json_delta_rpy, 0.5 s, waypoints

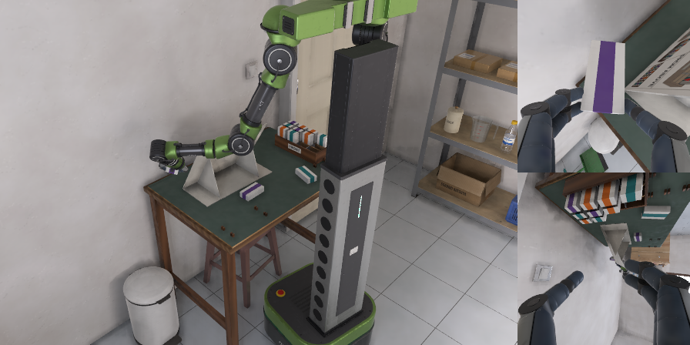R 432 -433 1147, 27 84 -47, -96 18 -22, 57, tips 0 -38 146, 12 37 147, -12 37 147. L 500 498 984, 68 -20 -71, -56 -77 -32, 49, tips 0 32 144, 12 -34 147, -12 -34 146. Base. Camera -1218 1221 2168, 68 -48 -55, -57 -82 0

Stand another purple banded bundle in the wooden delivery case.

{"right": {"position": {"x": -0.4, "y": -0.5, "z": -0.1}, "rotation": {"roll": 0.1, "pitch": 0.0, "yaw": 0.0}, "thumb": {"thumb_x": 0.0, "thumb_y": 0.1, "thumb_z": 0.1}, "index": {"index_x": 0.0, "index_y": 0.4, "index_z": 0.0}, "middle": {"middle_x": 0.0, "middle_y": 0.4, "middle_z": 0.0}}, "left": {"position": {"x": 59.5, "y": -41.3, "z": 53.7}, "rotation": {"roll": 31.8, "pitch": 0.1, "yaw": -29.7}, "grip": 0.27, "thumb": {"thumb_x": 0.0, "thumb_y": -26.3, "thumb_z": -8.8}, "index": {"index_x": 0.0, "index_y": 23.9, "index_z": -6.0}, "middle": {"middle_x": 0.0, "middle_y": 23.9, "middle_z": -6.0}}, "base": {"forward": 0.0, "left": -0.1, "turn_left": 0.0}}
